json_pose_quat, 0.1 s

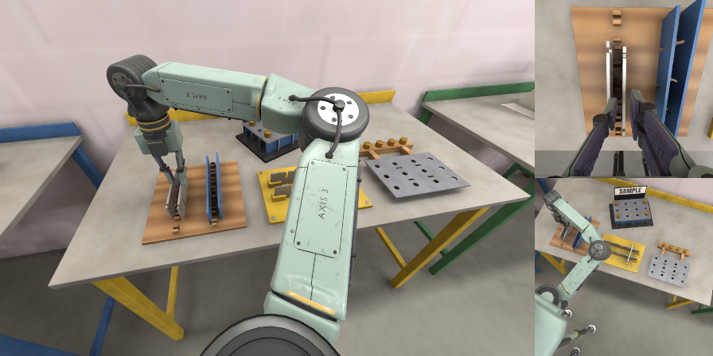R 644 255 939, 0 0 -100, 23 -97 0, 18. Base. Camera 239 2 1320, 73 2 -68, 3 -100 0
{"arm": {"position": [0.644, 0.255, 0.939], "rotation": [0.002, 0.993, 0.116, -0.001], "gripper": 0.018}, "base": [0.000, 0.000, 0.000]}

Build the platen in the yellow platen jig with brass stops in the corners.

{"arm": {"position": [0.645, 0.255, 0.936], "rotation": [0.001, 0.993, 0.116, 0.000]}}
